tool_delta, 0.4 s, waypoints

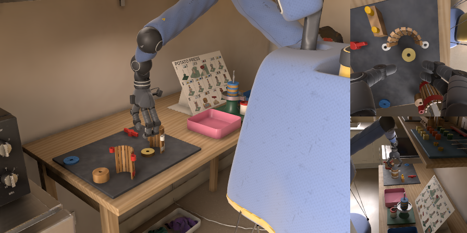R -120 530 1169, 0 100 0, 55 0 -84, 57, tips 0 -40 166, 15 40 167, -15 39 168. Base. Camera 645, 0 37 93, 100 0 0

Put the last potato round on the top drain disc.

R511499589501501500501t500500500i500500500m500500500 B500500500
